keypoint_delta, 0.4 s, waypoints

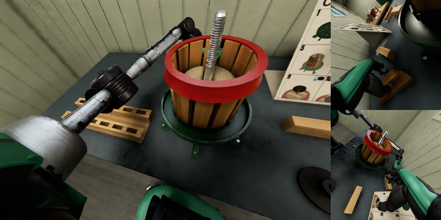R 408 106 206, 0 100 0, -87 0 49, 65, tips 15 6 124, 21 87 126, 4 87 126, -13 87 122, -27 89 109. L 178 342 487, 19 95 24, -94 10 34, 19, tips 15 -29 124, 24 -62 125, 7 -63 125, -10 -41 60, -21 -40 54. Base. Camera 378, -10 80 60, 99 13 0

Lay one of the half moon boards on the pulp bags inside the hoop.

R499473497496500504504499500t500500500m500500500r500501500l500500500 L499471499515497496488500506t502481493i499509496m499510496r500499497l500500498 B500500500
